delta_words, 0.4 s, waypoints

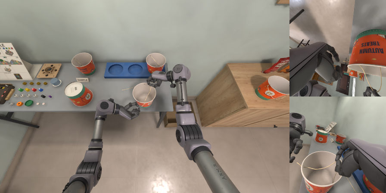R 38 611 406, -44 89 -14, -80 -32 51, 0, tips 14 42 109, 21 48 110, 5 45 63, -12 43 56, -28 40 51. L -31 655 271, 90 -3 43, -28 -80 54, 4, tips 15 -33 108, 22 -60 109, 5 -44 74, -11 -40 66, -27 -38 60. Base. Head 0 62. Camera 1596, 0 88 47, 100 0 0

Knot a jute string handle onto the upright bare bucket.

R left 8 up 23 near 21 tipaway 2 ccw 4 tipleft 4 open 1t503507497i499492494m500500500r500500500l500499501 L left 11 up 24 away 25 tipnear 29 ccw 20 tipright 1 close 1t500501501i500500500m500500499r500500500l500500500 B500500500
